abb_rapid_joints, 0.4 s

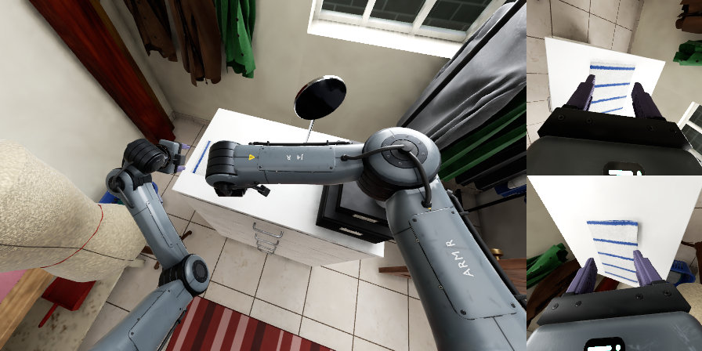R joints 91 -2 -103 87 -75 -31 103, 530 78 1148, 55 2 -84, -82 25 -52, 66. L joints 27 -11 29 101 -68 -96 -67, 595 284 1147, 53 -3 -85, 82 -25 52, 66. Torso joints 619. Base. Head 0 63. Camera 223 0 1733, 46 0 -89, 0 -100 0
T_ROB_R: MoveAbsJ [91.4,-1.9,-102.9,87.4,-75.2,-31.1,102.7], vmax, fine, tool0;
T_ROB_R: g_MoveTo 65.8;
T_ROB_L: MoveAbsJ [26.9,-11.0,29.5,101.0,-68.1,-95.7,-66.7], vmax, fine, tool0;
T_ROB_L: g_MoveTo 65.9;
Set_torso [619.5];
Set_base [0.0,0.0,0.0];
Set_head [-0.1,62.9];

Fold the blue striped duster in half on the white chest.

Stop;
